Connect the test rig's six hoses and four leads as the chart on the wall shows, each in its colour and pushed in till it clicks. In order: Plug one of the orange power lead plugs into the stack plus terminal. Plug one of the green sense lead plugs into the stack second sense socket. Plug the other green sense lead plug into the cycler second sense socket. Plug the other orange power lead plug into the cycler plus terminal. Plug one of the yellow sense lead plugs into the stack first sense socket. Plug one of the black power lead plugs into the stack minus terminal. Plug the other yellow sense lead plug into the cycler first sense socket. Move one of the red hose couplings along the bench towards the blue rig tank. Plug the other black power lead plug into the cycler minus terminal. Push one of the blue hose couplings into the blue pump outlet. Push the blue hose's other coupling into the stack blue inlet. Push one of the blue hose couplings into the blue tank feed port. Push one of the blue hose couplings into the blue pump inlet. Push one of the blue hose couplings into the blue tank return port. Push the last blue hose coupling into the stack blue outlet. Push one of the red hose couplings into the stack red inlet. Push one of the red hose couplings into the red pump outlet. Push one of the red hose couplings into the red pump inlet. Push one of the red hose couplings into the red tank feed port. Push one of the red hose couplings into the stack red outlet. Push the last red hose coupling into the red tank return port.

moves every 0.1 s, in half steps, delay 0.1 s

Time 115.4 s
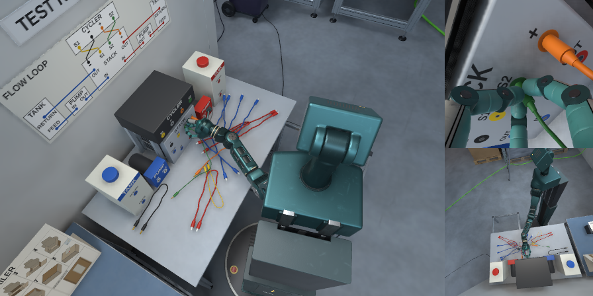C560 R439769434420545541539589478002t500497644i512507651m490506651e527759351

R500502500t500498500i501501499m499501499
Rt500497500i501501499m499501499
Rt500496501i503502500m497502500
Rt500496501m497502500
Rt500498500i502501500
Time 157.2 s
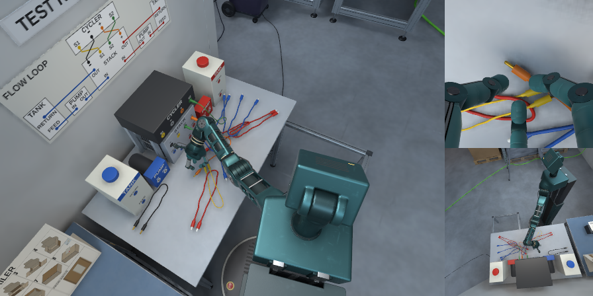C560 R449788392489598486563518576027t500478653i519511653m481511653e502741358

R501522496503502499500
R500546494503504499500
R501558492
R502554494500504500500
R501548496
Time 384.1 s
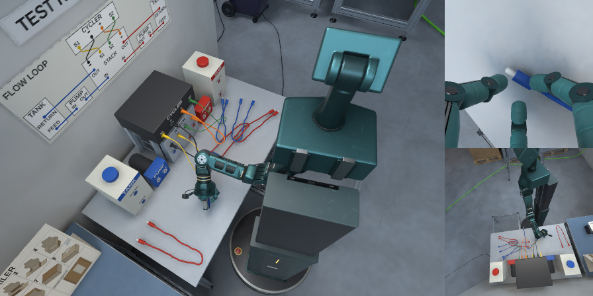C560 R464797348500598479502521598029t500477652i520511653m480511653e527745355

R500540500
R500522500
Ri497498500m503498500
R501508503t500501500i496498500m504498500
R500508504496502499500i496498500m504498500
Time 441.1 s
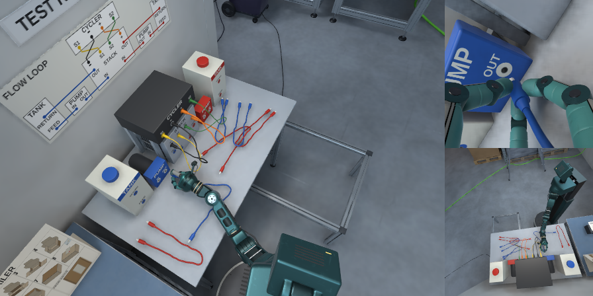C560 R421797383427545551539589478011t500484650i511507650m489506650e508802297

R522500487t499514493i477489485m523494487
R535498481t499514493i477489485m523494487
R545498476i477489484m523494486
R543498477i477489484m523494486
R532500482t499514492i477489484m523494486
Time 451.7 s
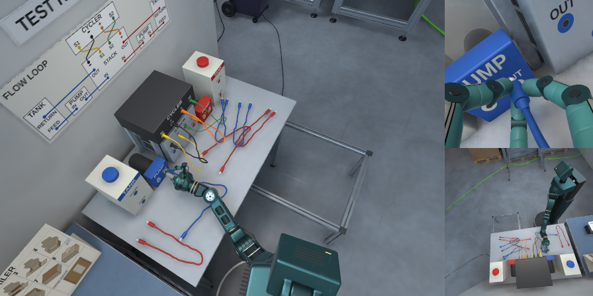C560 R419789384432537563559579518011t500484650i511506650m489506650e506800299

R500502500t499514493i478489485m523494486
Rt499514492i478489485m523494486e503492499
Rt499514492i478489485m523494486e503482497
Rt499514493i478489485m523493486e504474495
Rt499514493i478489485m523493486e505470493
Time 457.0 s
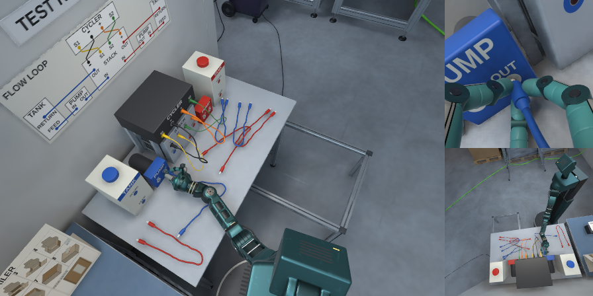C560 R415797386430537561559579519011t500484650i511506650m489506650e504787301

R481504512502496505500t499520488i471485477m530489478
R478504513502496505500t499520488i471485477m530488478
R473506516502496505500
R470506519505496504500
R470504517503498503500
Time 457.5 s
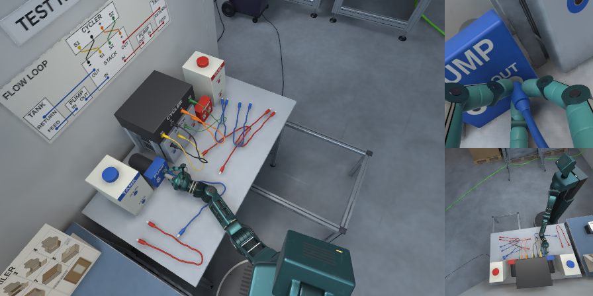C560 R414798387427532560554581522010t500485649i511506649m489506649e502784304

hold
hold
R486502508
R494500504
R500500500
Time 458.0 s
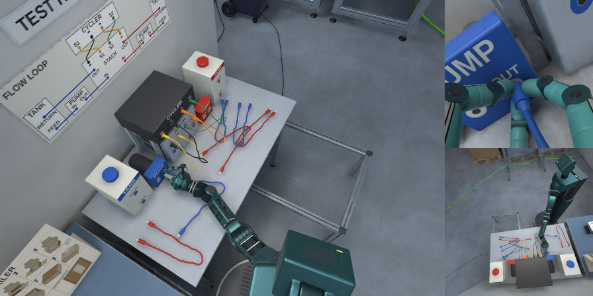C560 R413798388426530560552582524010t500485648i511506649m489506650e502783305

R506500496
R506500496
hold
R508500496
hold
hold
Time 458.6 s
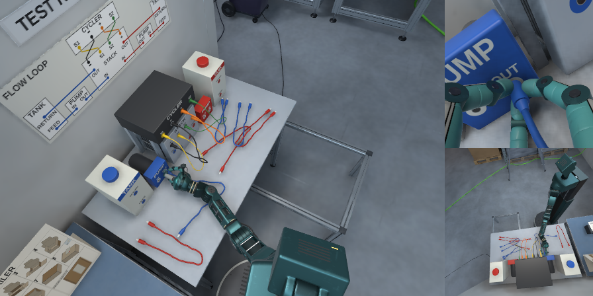C560 R413798387426530560552582524011t500484649i511506650m489506650e503785303

R503500499t500524486i470482475m530482474
R500500500t500519489i475485481m525485480
Rt500507497i491494495m509494495
R500500500t500499500i501500500m499500500
Rt500498500
hold
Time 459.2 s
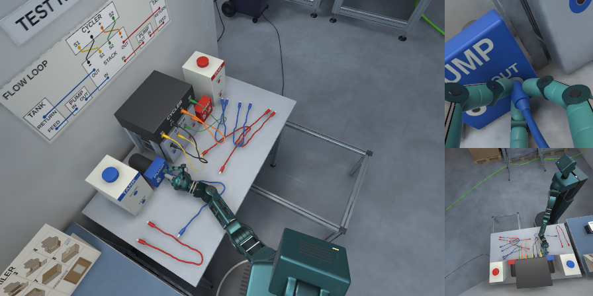C560 R413798387426530560553582524013t500484649i512507650m488507651e503784304

Ri499500499m501500499
R503498499
R513492488
R527486474
R533482457t500501500i498499499m502499499
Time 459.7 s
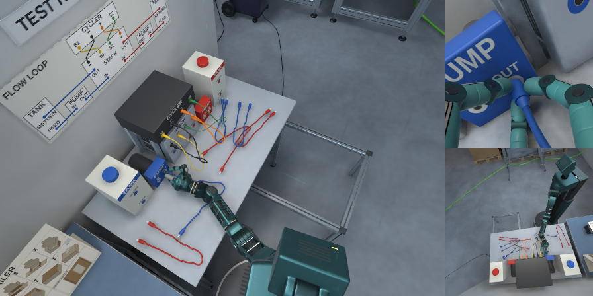C560 R415797386426531560553582524017t500482649i514508651m486508651e504786302

R531482445t500502500
R520490439i500500499m499500500
R508498437t500498502i504502501m496503501
R501502434t500496503i506503503m494503502
R501500434t500495503
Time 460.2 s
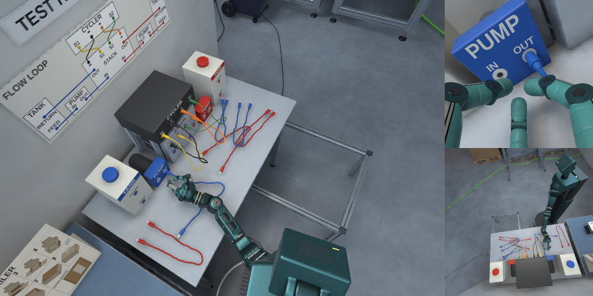C560 R420794371426531560553582524017t500483650i514508650m485509651e512794289

R501498434i503502501m497502501
R503498435t500498501m498501501
R507494436i501501500
R508488439t500499500
R512480440
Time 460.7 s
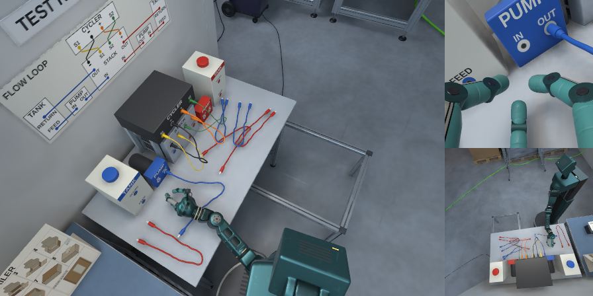C560 R422793354426531560553582524027t500479653i518511652m481511652e518798277

R515476444
R514478450
R510482461
R506490479
hold
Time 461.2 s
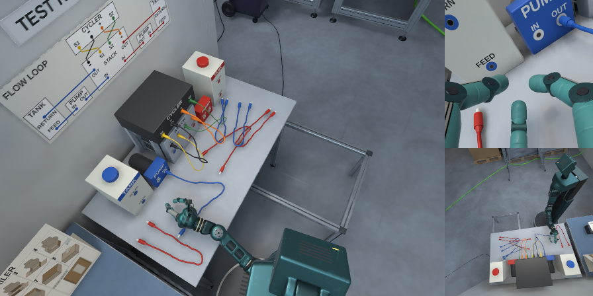C560 R425788341426530560553582524027t500478653i519511652m481511652e525800269

hold
hold
R499496502506490489500t500502499i498499499m503498499
R499494502514478480500t500506498i494497498m507496497
R499496504522468470500t500502499i499499499m502499499
R498496506528460466500t500504499i495497498m505497498
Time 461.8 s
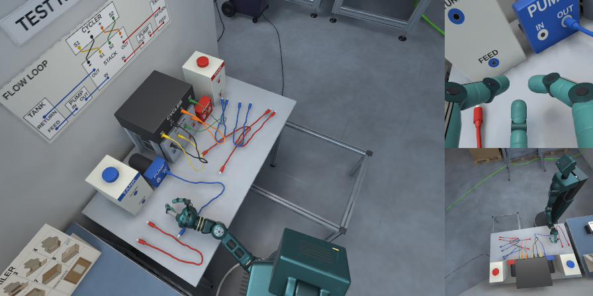C560 R425788341424533556556576532022t500480652i517510651m484509652e524800270

R498496506533456463500t500497502i503502502m497502502
R499496504538456467500t500497501
R497496501540456472500t500497501i503502502
R497496501543456476500
R497496501546456481500
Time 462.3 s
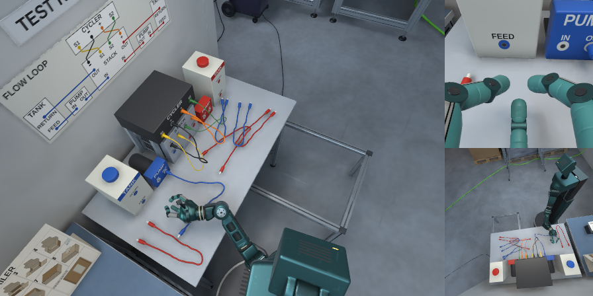C560 R424787341417541538554543572024t500479652i518510652m483510652e517797283

R498498499546456485500
R498500499546456491500
R498500499546460496500
R498498499539468499500
R501498498527476502500
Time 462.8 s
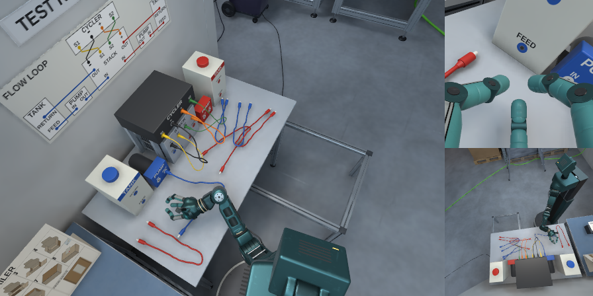C560 R423786341410538522524500597024t500479652i518510652m483510653e511792295

R501500498515486501500
hold
hold
hold
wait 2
Re501490498
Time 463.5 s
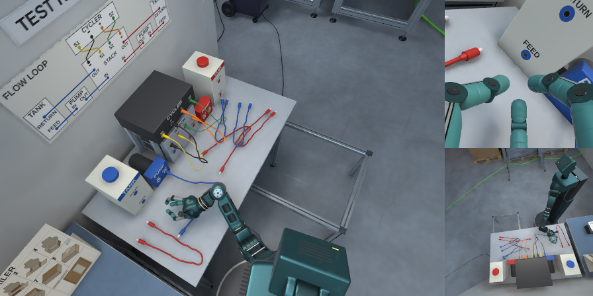C560 R423786341407534516512488598025t500479652i518510652m483510653e510790297

hold
R500502500e504482495
Re505480493
Re505476493
Re505476493
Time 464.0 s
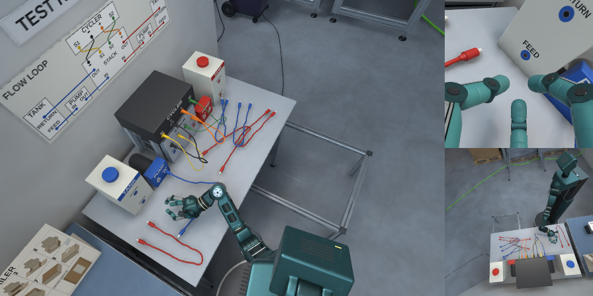C560 R423786341407534516512488598025t500479652i518510652m483510653e511787296

Re505472493
Re505468493
Re505464493
Re505462493
Re504460495
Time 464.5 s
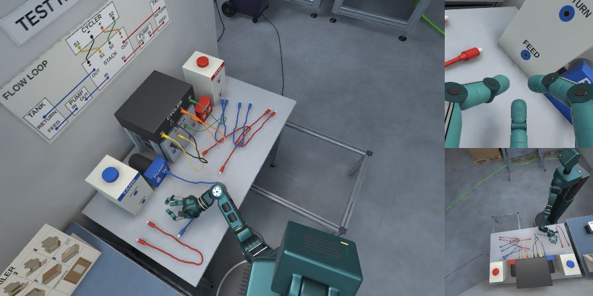C560 R423786341407534516512488598025t500479652i518510652m483510653e512779294

Re502460494
Re501458496
Re501458498
Re501458498
Re500458500
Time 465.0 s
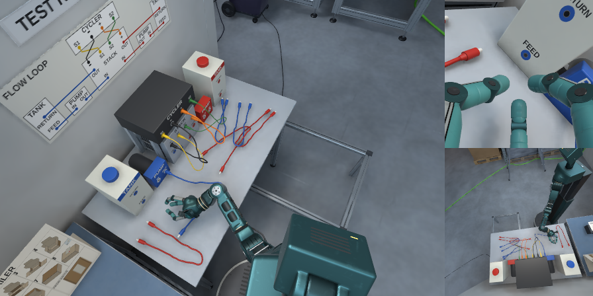C560 R423786341407534516512488598025t500479652i518510652m483510653e513768293

R500500500e499456502
Re499454504
Re499454504
Re496454505
Re495454507
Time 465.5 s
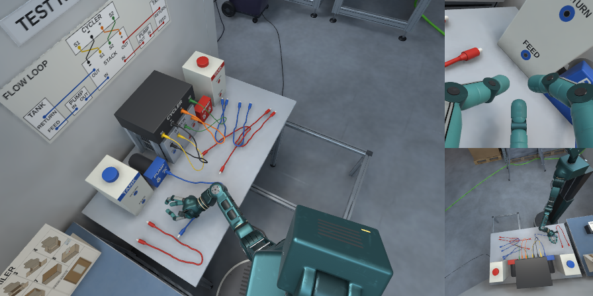C560 R423786341407534516512488598025t500479652i518510652m483510653e513757293

Re495454509
Re495460509
Re495466507
R500498500e495472507
Re495476507
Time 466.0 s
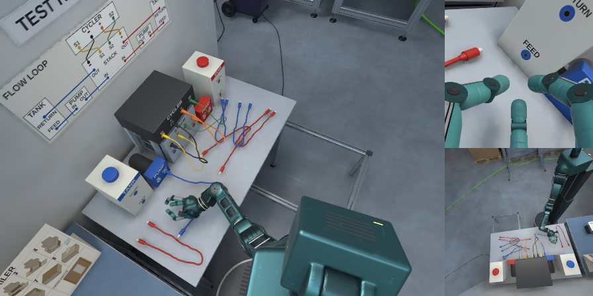C560 R423786341407534516512488598025t500479652i518510652m483510653e512746295

Re496480505
hold
Re499488504
hold
hold
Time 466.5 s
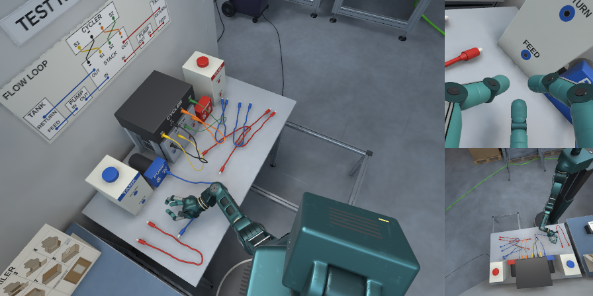C560 R423786341407534516512488598025t500479652i518510652m483510653e511741296

hold
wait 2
R501500498
R500500496 B501500500
R500498496 B503500500
R498498495 B504500500
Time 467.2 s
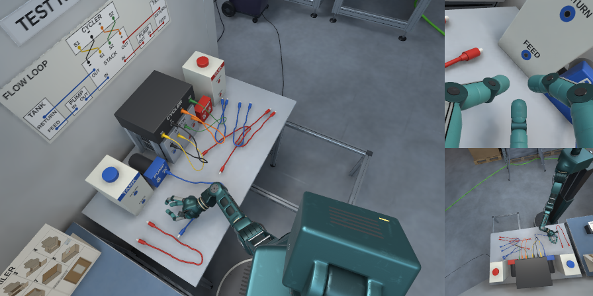C560 R423786340408535516512488598025t500479652i518510652m483510653e511741296

R498500495 B504500500
R499500491 B504500500
R498498489 B505500500
R497500486 B506500500
R497500486 B507500500
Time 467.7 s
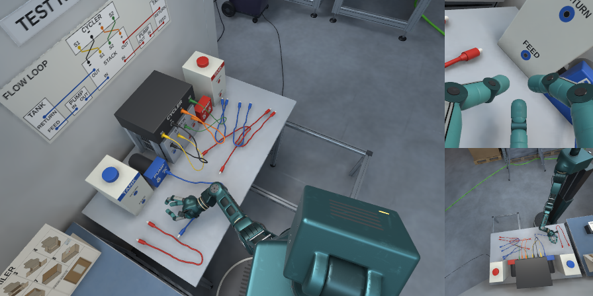C560 R423786340408535516512488598025t500479652i518510652m483510653e512742296

R497500486 B508500500
R495498485 B509500500
R496500483 B509500500
R495500479 B510500500
R495500479 B510500500
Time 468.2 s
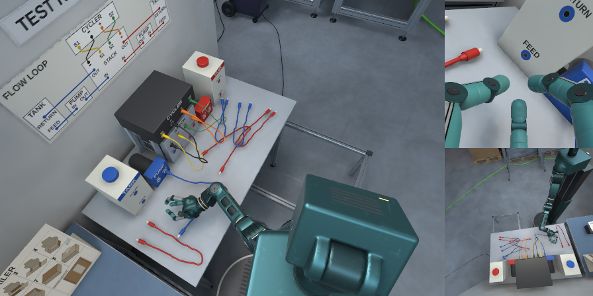C560 R423786340408535516512488598025t500479652i518510652m483510653e514743297

R495500479 B511500500
R494500476 B512500500
R492500476 B513500500
R494500476 B513500500
R493500472 B513500499
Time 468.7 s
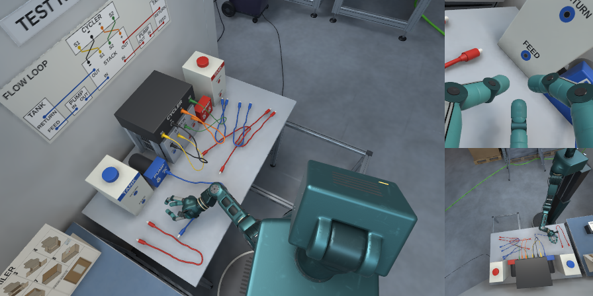C560 R423786340408535516513488598025t500479652i518510652m483510653e517745298

R493500472 B514500499
R493500472 B515500500
R491500471 B515500500
R492498469 B515500500
R493500467 B516500500
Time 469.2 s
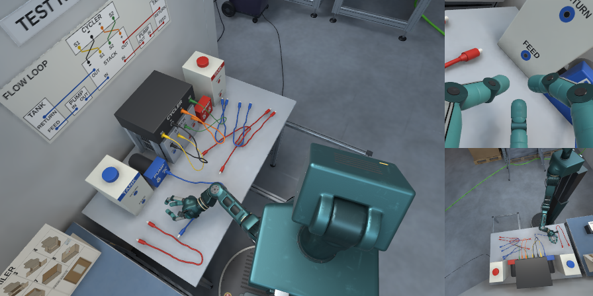C560 R423786340408535516513488598025t500479652i518510652m483510653e520746301

R493500467 B517500500
R491500467 B517500500
R490500469 B517500500
R491500467 B517500500
R492500465 B517500500
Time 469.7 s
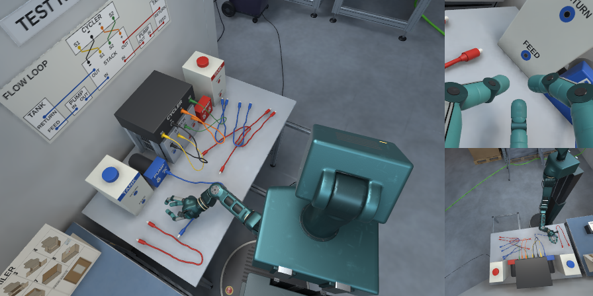C560 R423786340408535516513488598025t500479652i518510652m483510653e525748304

R492500465 B518500500
R492498465 B518500500
R492500465 B518500500
R491500467 B518500499
R490500464 B518500499
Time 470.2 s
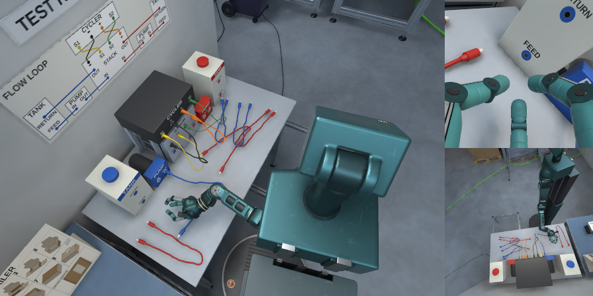C560 R423786340408535516513488598025t500479652i518510652m483510653e529749309

R490500464 B518500500
R490500464 B518500500
R492498465 B518500500
R492500465 B518500500
R492500465 B518500500
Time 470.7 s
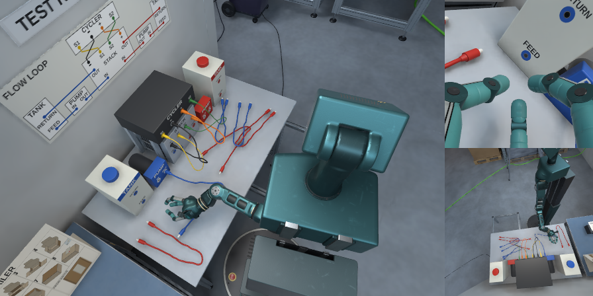C560 R423786340408535516513488598025t500479652i518510652m483510653e534749315

R491500467 B518500500
R491500467 B517500500
R491500467 B517500500
R492500465 B517500500
R491500467 B517500500
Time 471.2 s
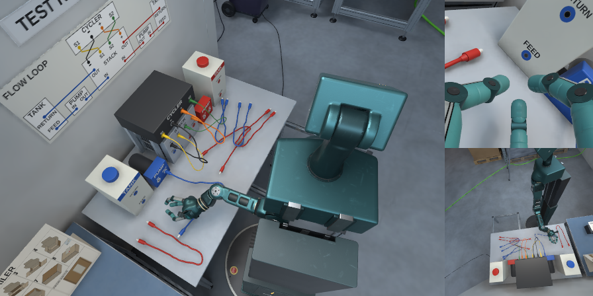C560 R423786340408534517513488598025t500479652i518510652m483510653e537749322

R492500469 B516500500
R492498469 B516500500
R492498469 B516500500
R492500469 B515500500
R493500472 B515500499
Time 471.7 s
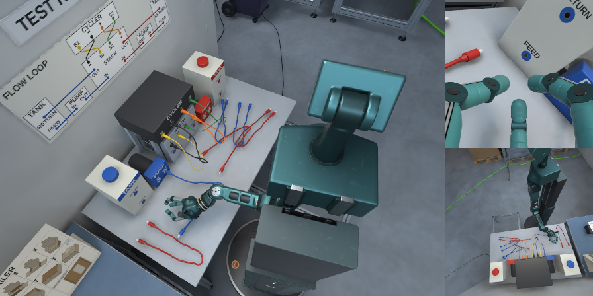C560 R423786340408534516513488598025t500479652i518510652m483510653e540749329

R493500472 B514500499
R493500474 B513500500
R493500474 B513500500
R494500476 B513500500
R494500476 B512500500
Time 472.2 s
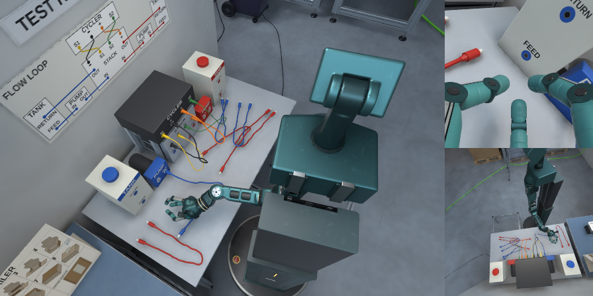C560 R423786340408534517513487598025t500479652i518510652m483510653e542749335

R495500479 B511500500
R495500479 B510500500
R494500481 B510500500
R494500481 B509500500
R496498483 B509500500
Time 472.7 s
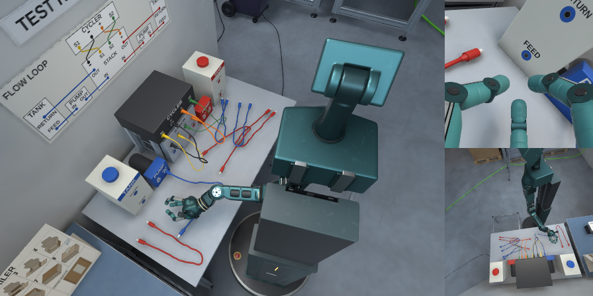C560 R423786340408534517513488598025t500479652i518510652m483510653e542749340

R497500486 B508500500
R496500488 B507500500
R498500489 B506500500
R498500489 B505500500
R497500490 B504500500
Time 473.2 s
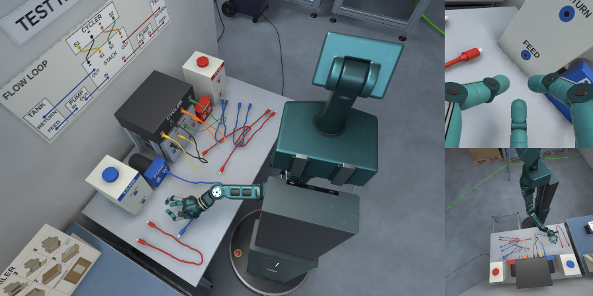C560 R423786340408534516513488598025t500479652i518510652m483510653e543749343

R496500492 B504500500
R498498495
R500500496 B502500500
hold
hold
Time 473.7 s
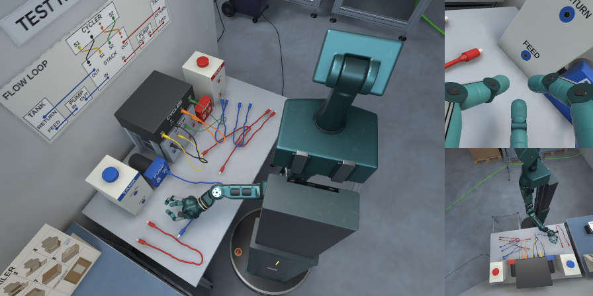C560 R423786340408534516513488598025t500479652i518510652m483510653e543749345

hold
R504490484507488498500
R507478469514474497500
R510472457523462496500
R510474450528452493500
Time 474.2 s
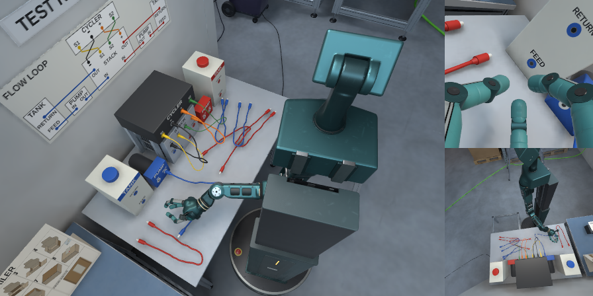C560 R424783335407535507501481598025t500479652i518510652m483510653e543749345

R509480454528448493500
R509490463529446491500
R512498474527444491500
R515502482526444488500
R520506492522444487500
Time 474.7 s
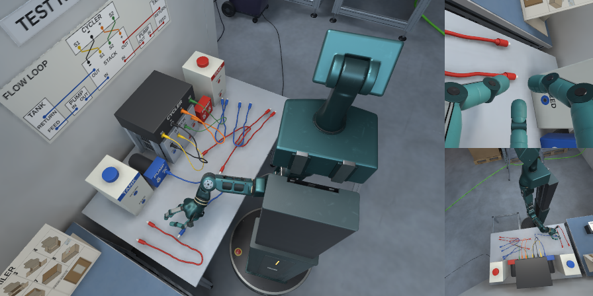C560 R427780324414543473455459579025t500479652i518510652m483510653e536748346

R523510502521442484500
R522516517517442483500
R519520528514446480500
R514520531509456482500
R509516529507468486500
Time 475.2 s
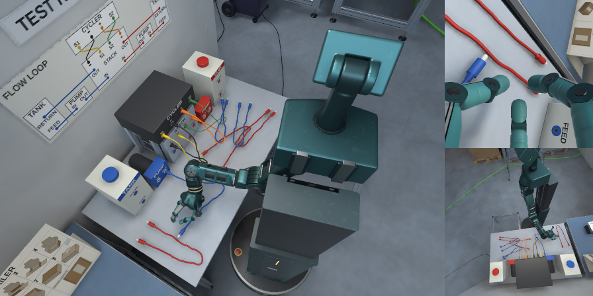C560 R434785327442560445418458540025t500479652i518510652m483510653e519743351

R504510517505482491500
hold
hold
hold
R498512482500498500500
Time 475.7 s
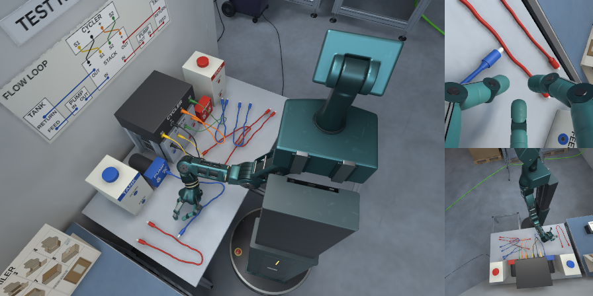C560 R435786330452564440412461529025t500479652i518510652m483510653e511738354

R498526465
R497536452500496500500
R497540445500494500500
R496542454
R497544467500496500500
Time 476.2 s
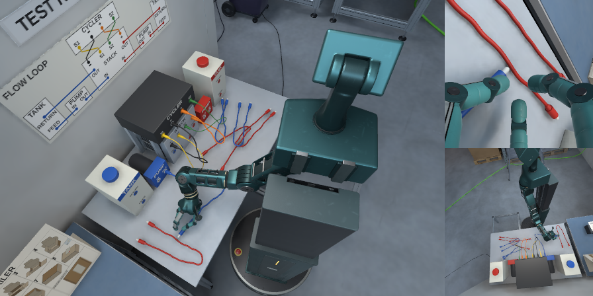C560 R434794319454564439411462526025t500479652i518510652m483510653e510738351

R500542483
R500534494
R503522499
Rt500503500i498499500m503498500
R500504500t500504500i496497500m504498500
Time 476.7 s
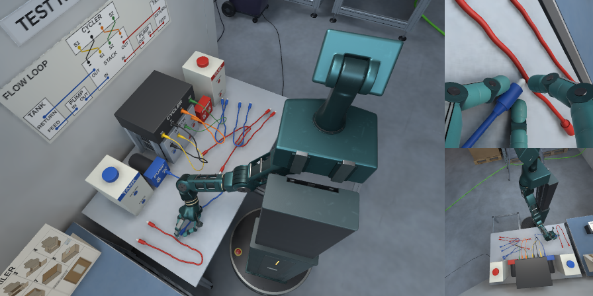C560 R434803316455564438411462525024t500480652i518510652m483510653e506736349

R499506502t500504501
R501508503t500502499i496498498m504497498
R501510503t500506497i491495495m510494494
R501510503t500509494i487493491m516491490
Rt500509495i489494493
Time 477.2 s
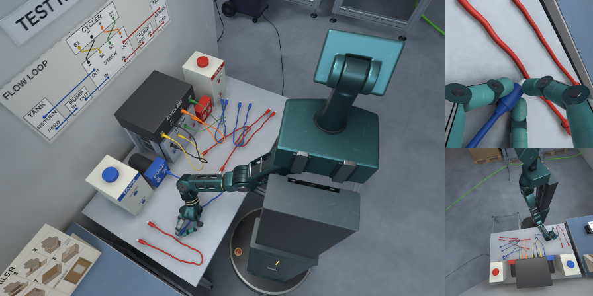C560 R434803316455564438411461525013t500484651i510506650m486508652e505735350

Rt500511495i493496496m516491491
Ri494497498
hold
hold
hold
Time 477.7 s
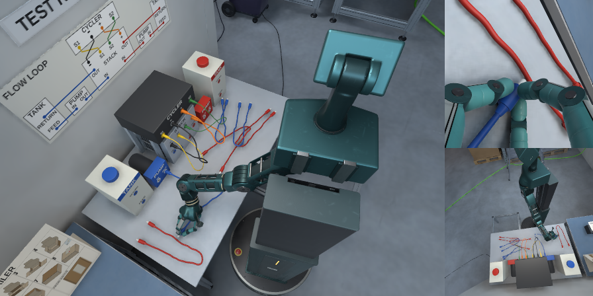C560 R434803316455564438411461525009t500485651i506504648m486508652e505735350

R496504516501514498500
R491500531501528498500
R488500538501544498500
R488500538500556500500m515489491
R488500538500562500500m515489491
